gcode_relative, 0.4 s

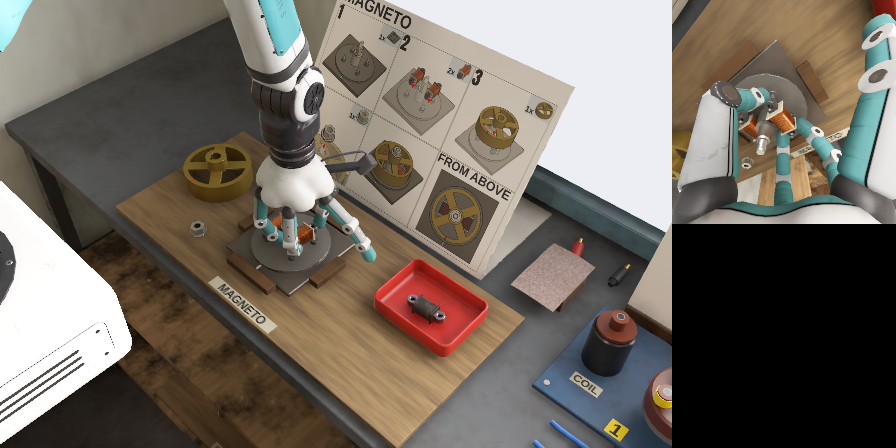R 512 91 62, 0 0 -100, -100 0 0, 39, tips 0 -41 147, 106 -34 134, 14 17 147, -13 16 147, -111 -37 130. Camera 40 -462 817, 49 50 -71, 70 -71 -1

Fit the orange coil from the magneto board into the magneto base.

G91 G1 X-0.7 Y-0.7 Z-4.2 A0.0 B0.0 C0.0 S24.6
